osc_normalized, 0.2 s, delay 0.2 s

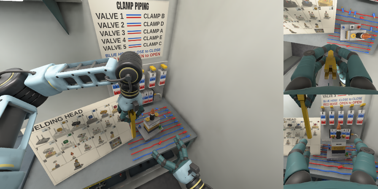R 357 -65 1011, 76 64 7, 64 -77 0, 112, tips 19 -66 131, 19 66 131, -19 66 131, -19 -66 131. L 396 104 1148, 11 9 -99, 64 -77 0, 0, tips 19 6 130, 19 -5 130, -19 -13 131, -19 13 131. Base. Camera 137 14 1473, 77 12 -62, 16 -99 0

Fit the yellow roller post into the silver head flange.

[0.005, -0.003, -0.001, 0.000, 0.000, 0.000, -1.00, 0.000, 0.000, 0.000, 0.000, 0.000, 0.000, 0.000, 0.000, 0.000, 0.000, 0.000, 0.000, 0.004, -0.003, -0.001, 0.000, 0.000, 0.000, 1.00, 0.000, 0.000, 0.000, 0.000, 0.000, 0.000, 0.000, 0.000, 0.000, 0.000, 0.000, 0.000, 0.019, -0.042, -0.003]
